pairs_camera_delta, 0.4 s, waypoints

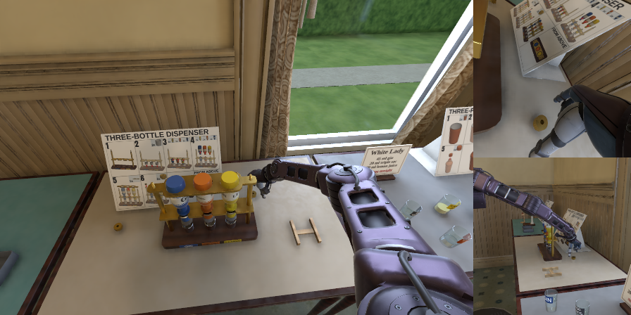R 69 129 833, 0 73 68, -74 -46 49, 60, tips 13 -10 103, 13 88 104, 5 36 63, -8 34 55, -18 32 50. Base. Head -23 43. Camera 709, 0 -73 -68

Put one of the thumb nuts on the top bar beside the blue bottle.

position x=+1 y=+20 z=+21 grip=-29 thumb thumb_x=+0 thumb_y=+21 thumb_z=+1 index index_x=-1 index_y=-20 index_z=+1 middle middle_x=+0 middle_y=+0 middle_z=+0 ring ring_x=+0 ring_y=-1 ring_z=-1 little little_x=+0 little_y=+0 little_z=-1 | base forward=+0 left=+0 turn_left=+0.0
